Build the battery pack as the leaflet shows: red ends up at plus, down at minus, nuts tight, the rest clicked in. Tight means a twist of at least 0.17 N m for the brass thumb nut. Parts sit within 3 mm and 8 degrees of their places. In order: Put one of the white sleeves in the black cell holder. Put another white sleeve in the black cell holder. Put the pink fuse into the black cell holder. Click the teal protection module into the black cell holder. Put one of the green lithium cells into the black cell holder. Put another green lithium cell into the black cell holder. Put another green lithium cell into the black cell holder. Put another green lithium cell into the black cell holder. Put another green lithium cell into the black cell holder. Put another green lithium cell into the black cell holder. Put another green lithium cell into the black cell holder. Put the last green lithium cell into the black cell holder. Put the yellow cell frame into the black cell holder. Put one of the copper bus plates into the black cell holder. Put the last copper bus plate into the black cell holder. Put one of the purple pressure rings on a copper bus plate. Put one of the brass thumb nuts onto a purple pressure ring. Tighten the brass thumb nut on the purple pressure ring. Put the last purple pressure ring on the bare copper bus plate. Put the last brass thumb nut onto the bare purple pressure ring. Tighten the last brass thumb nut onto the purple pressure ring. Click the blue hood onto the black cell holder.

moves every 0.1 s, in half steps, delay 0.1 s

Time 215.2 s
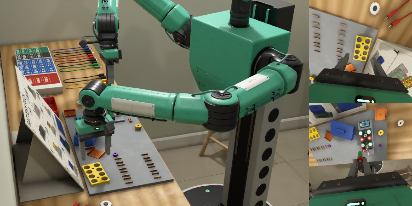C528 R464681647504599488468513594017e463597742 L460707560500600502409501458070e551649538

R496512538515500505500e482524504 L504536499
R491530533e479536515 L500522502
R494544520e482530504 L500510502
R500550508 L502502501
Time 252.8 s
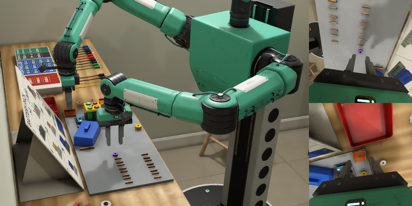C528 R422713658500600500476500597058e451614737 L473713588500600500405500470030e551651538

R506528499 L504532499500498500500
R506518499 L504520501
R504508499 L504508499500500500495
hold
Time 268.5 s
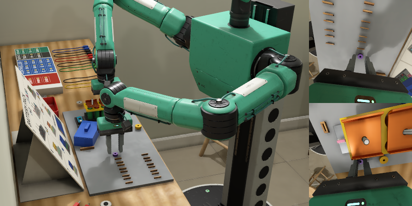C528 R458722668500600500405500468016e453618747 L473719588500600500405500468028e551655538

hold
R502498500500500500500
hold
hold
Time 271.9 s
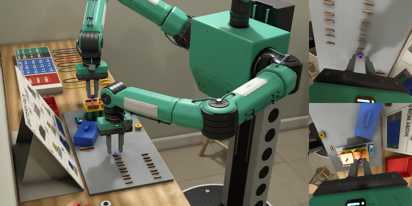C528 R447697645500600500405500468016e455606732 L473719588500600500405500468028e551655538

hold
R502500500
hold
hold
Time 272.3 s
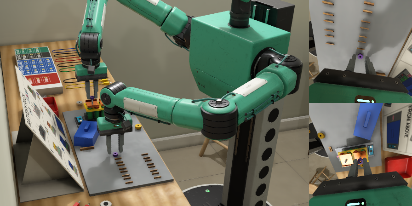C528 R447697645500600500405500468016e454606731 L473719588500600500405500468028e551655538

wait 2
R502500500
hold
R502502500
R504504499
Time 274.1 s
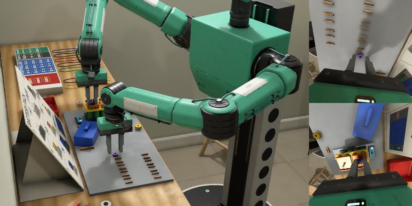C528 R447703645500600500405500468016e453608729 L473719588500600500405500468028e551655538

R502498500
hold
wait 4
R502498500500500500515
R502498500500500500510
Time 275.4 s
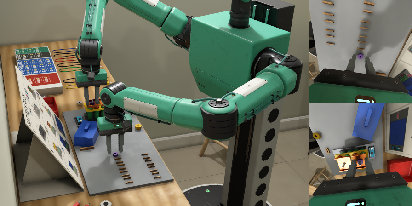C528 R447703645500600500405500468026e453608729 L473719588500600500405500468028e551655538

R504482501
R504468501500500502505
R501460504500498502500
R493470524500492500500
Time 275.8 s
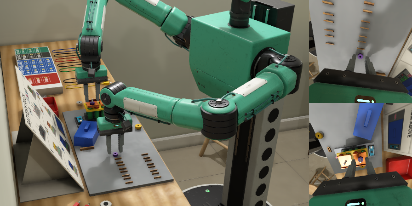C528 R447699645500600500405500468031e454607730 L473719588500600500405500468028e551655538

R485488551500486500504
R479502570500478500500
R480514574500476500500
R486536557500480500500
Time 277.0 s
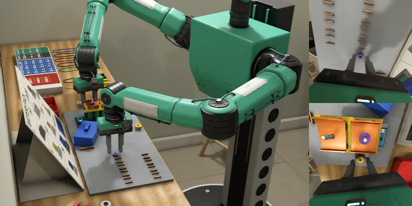C528 R442718663500600500416500446035e452618744 L473719588500600500405500468028e551655538

hold
R502498500
hold
R502498501
R503502503e496510501
R503504503
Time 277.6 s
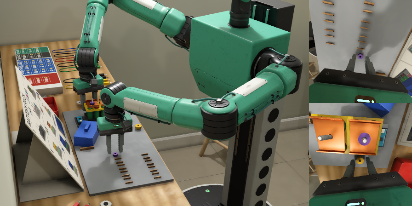C528 R441718663500600500416500446035e452618744 L473719588500600500405500468028e551655538

R503508503
R503508503
R504508501
R504506501
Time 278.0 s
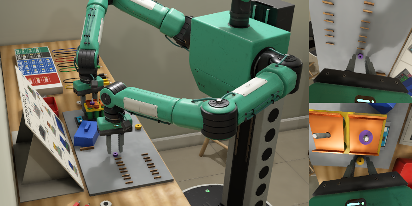C528 R441721663500600500416500446035e451620744 L473719588500600500405500468028e551655538

hold
hold
R502498500500498500495
hold
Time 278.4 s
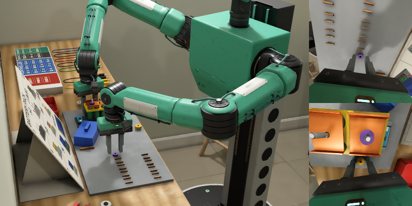C528 R442721663500600500416500446035e451620744 L473719588500600500405500468028e551655538

hold
R504498499500500502495
hold
R502498500500500500495
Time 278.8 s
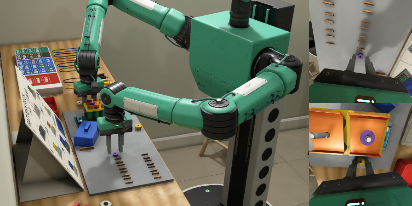C528 R442721663500600500416500446025e451620744 L473719588500600500405500468028e551655538

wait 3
R502498500500500500495
hold
hold
R504496501
R504492501
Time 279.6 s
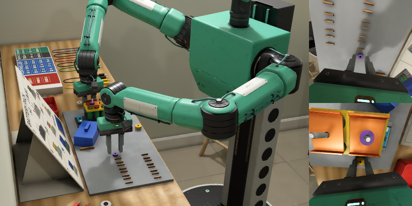C528 R442721663500600500416500446023e451620744 L473719588500600500405500468028e551655538

R502486501
R502482501
R502480500
R501478498
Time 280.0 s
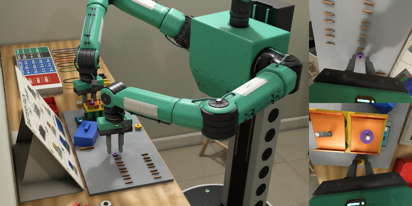C528 R442719664500600500416500446023e452619745 L473719588500600500405500468028e551655538

R503468497
R505452497
R503438497
R503430495
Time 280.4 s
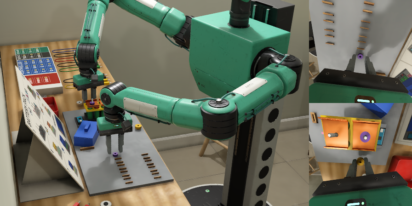C528 R442713663500600500416500446023e453617746 L473719588500600500405500468028e551655538

R504428491
R508432482
R513448466
R517466449
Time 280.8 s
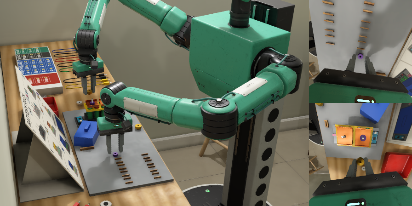C528 R442698661500600500416500446023e456611748 L473719588500600500405500468028e551655538

R519484442e490486439
R521494442e488492441
R516502455
R511502469
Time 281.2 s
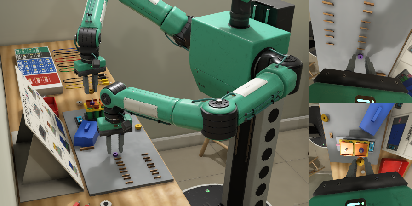C528 R446694650500600500416500446023e455607737 L473719588500600500405500468028e551655538

R509508484
R505510495
hold
R502502501
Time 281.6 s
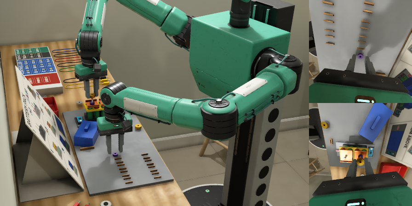C528 R447696645500600500416500446023e454607732 L473719588500600500405500468028e551655538

hold
hold
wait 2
R504500499
R504502499
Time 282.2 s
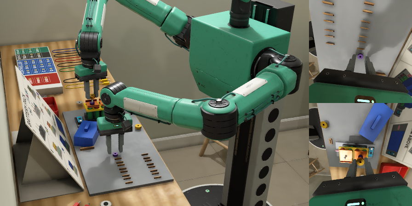C528 R447697645500600500416500446023e454607732 L473719588500600500405500468028e551655538

R504502499
R504502499
R504504499
R504504499
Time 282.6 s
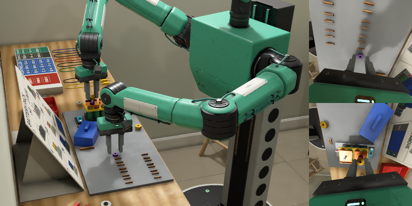C528 R447698645500600500416500446023e454607732 L473719588500600500405500468028e551655538

R504504499
R504504499
R504504499
R502504500
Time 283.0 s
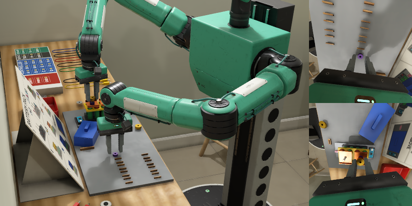C528 R447699645500600500416500446023e453608731 L473719588500600500405500468028e551655538

R502504501
R504498499
R502498500500500500505
hold
hold
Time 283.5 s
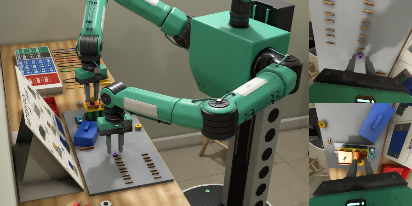C528 R447700645500600500416500446023e453608731 L473719588500600500405500468028e551655538

hold
hold
hold
hold
hold
hold
R502498500500500502500
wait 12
R502498500500504500500
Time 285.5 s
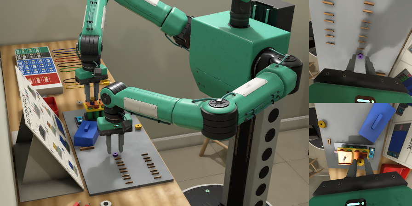C528 R447700645500600500416500446023e453608731 L473719588500600500405500468028e551655538

R502498500500514500500
R502498500500526500500
R502498500500532500500
R502498500500532500500
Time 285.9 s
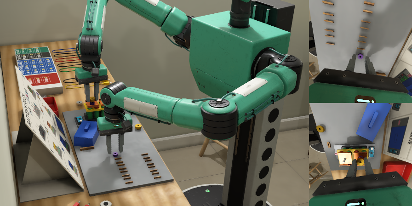C528 R447700645500600500410500457023e454607731 L473719588500600500405500468028e551655538

R502498500500530500500
R502498500500530500500
R502498500500532500500
R502498500500532500500
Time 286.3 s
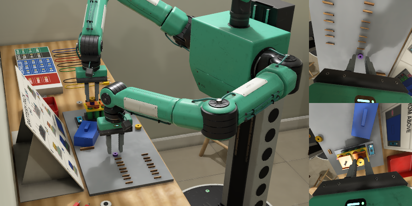C528 R447700645500600500402500479023e454605730 L473719588500600500405500468028e551655538

R502498500500532500500
R502498500500532500500
R502498500500530500500
R502498500500530500500
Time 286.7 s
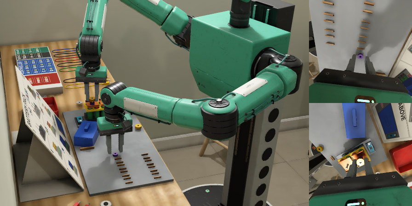C528 R447700645500600500400500502023e455604729 L473719588500600500405500468028e551655538

R502498500500532500500
R502498500500532500500
R502498500500532500500
R502498500498530500500
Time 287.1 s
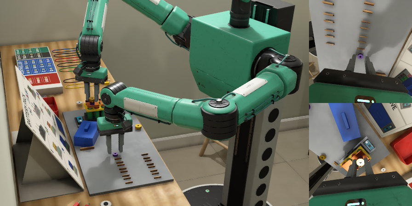C528 R447700645500600500403500525023e456602728 L473719588500600500405500468028e551655538

R502498500498532500500
R502498500500528500500
R502498500500516500500
hold
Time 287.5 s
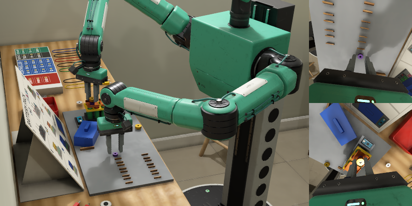C528 R447700645500600500411500545023e457600727 L473719588500600500405500468028e551655538

hold
R502498500500508500500
R502498500500538500500
R502498500500566500500
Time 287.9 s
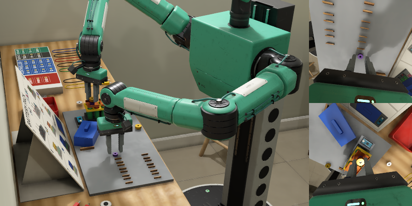C528 R447700645500600500414500551023e458599727 L473719588500600500405500468028e551655538

R502498500500578500500
R502498500500582500500
R502498500500584500500
R502498500500582500500
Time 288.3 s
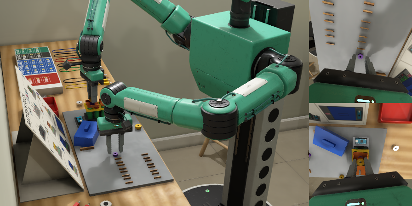C528 R447700645500600500455500589023e461595723 L473719588500600500405500468028e551655538

R502498500500582500500
R502498500500582500500
R500498500500580500500
R500498500500582502500
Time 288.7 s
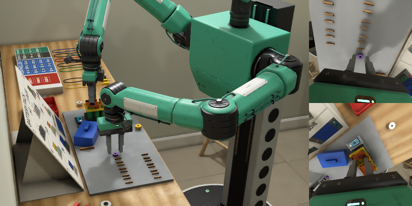C528 R447700645500600500514500599023e463592721 L473719588500600500405500468028e551655538

R500498500500582502500
R500498500498582500500
R500498500498580500500
R500498500500580502500
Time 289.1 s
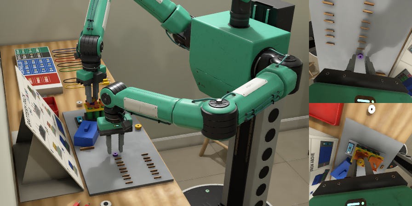C528 R447700645500600500568500573023e462592721 L473719588500600500405500468028e551655538

R500498500500574502500
R500498500500546500500
hold
hold
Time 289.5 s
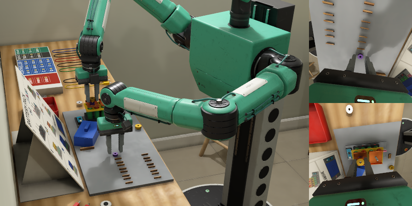C528 R447700645500600500592500538023e462592721 L473719588500600500405500468028e551655538

R502498500500500500514
R502498500500500500513
hold
hold
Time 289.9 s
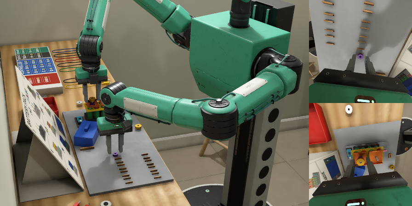C528 R447700645500600500592500538036e462592721 L473719588500600500405500468028e551655538

hold
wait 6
R502498501500494500500
R502498501500472500500
R502498501500450500500
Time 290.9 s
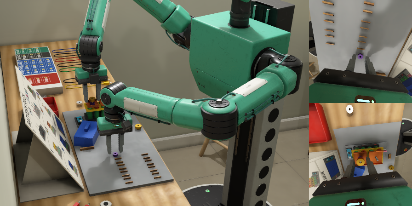C528 R447700645500600500591500542036e462592721 L473719588500600500405500468028e551655538

R502498501500438500500
R502498501500438500500
R502500501500438500500
R504498499500436502500
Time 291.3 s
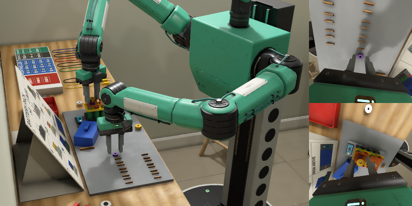C528 R447700645500600500564500577036e459596724 L473719588500600500405500468028e551655538

R504498499500438500500
R504498499500438500500
R502498501500438500500
R502498501500438500500
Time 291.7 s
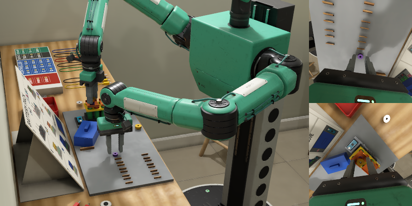C528 R447700645500600500522500598036e457600727 L473719588500600500405500468028e551655538

R502498501500438500500
R502498500500438500500
R502498500500438502500
R502498500500438502500
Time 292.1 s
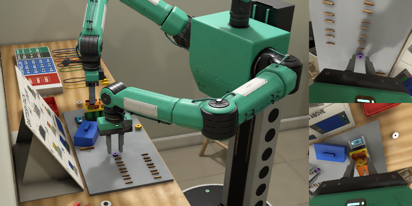C528 R447700645500600500476500597036e455604729 L473719588500600500405500468028e551655538

R504498499500438500500
R502498500500438500500
R502498500500438500500
R504498499502438500500
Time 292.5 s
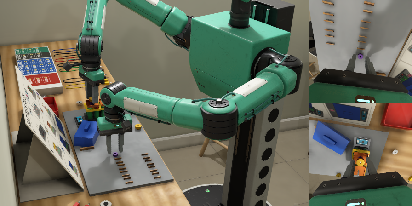C528 R447700645499600500435500576036e454607730 L473719588500600500405500468028e551655538

R504498499500438500500
R502498501500438502500
R502498501500438502500
R502498500500438500500
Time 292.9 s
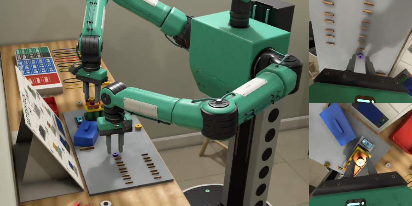C528 R447700645499600500408499539036e453609731 L473719588500600500405500468028e551655538

R502498500500438500500
R502498500500436500500
R504498499500438500500
R504498499500438500500
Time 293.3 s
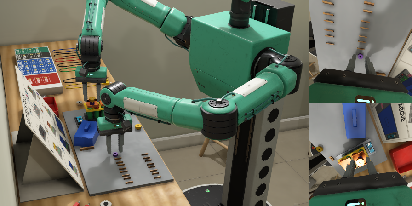C528 R447700645500600500400500493036e452612733 L473719588500600500405500468028e551655538

R504498499500444502500
R502498500500466502500
R502498501500488500500
hold
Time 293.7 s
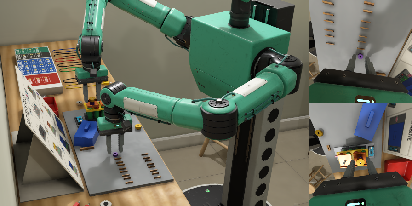C528 R447700645499600500408499462036e451613733 L473719588500600500405500468028e551655538

hold
hold
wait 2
R504498499500500500496
hold
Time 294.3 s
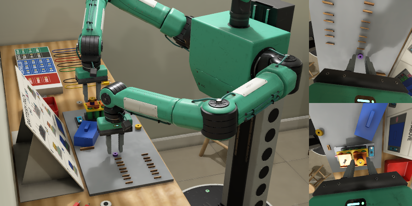C528 R447700645500600500408499462036e451613733 L473719588500600500405500468028e551655538

R502498500500500500496
hold
R502498500500500500496
hold
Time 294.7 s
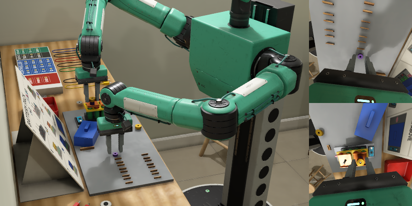C528 R447700645500600500408500462024e451613733 L473719588500600500405500468028e551655538

R504498499500500502496
hold
R502496500500500500496
hold
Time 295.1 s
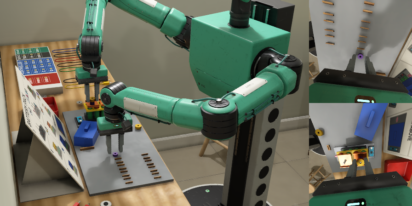C528 R447700645499600500408499462023e451613733 L473719588500600500405500468028e551655538

hold
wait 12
R504498499500508500500
R504498499500534500500
R504498499500562500500
